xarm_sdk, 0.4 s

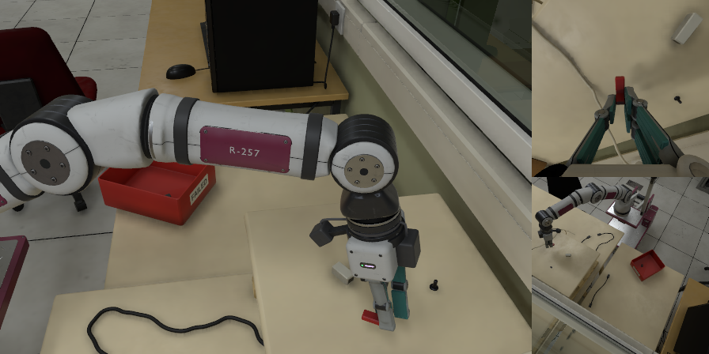R 1045 -212 303, 21 -14 -97, 56 83 0, 13. Camera 828 -595 839, 11 79 -60, 99 -14 -1
arm.set_servo_cartesian([1045.0, -212.1, 303.0, -179.9, 14.8, 146.0])
arm.set_gripper_position(92)

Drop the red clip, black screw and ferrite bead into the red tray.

arm.set_servo_cartesian([1045.1, -212.1, 305.0, -179.9, 14.9, 146.0])
arm.set_gripper_position(3)
